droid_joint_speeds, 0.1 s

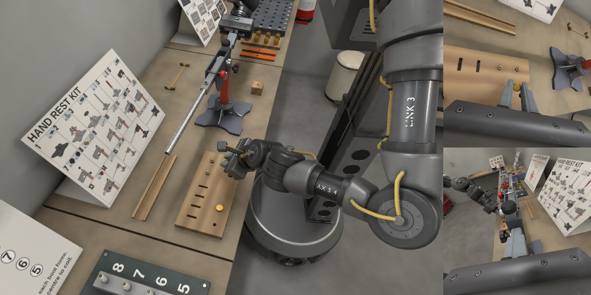R joints 41 50 -79 127 -17 -13 -129, 382 -55 264, 22 88 -42, 97 -24 0, 0. L joints -12 49 -29 115 -25 -29 63, 358 257 77, 48 -44 -76, -37 -89 27, 16. Torso joints 939. Base. Camera 329 781 771, 5 -64 -77, -100 -9 1

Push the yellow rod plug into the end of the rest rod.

[0.00, 0.00, 0.00, 0.00, 0.00, 0.00, 0.00, 1.00, -0.04, 0.16, 0.21, -0.25, -0.04, 0.81, 0.40, 0.94, 0.000, 0.000, 0.000, 0.00]
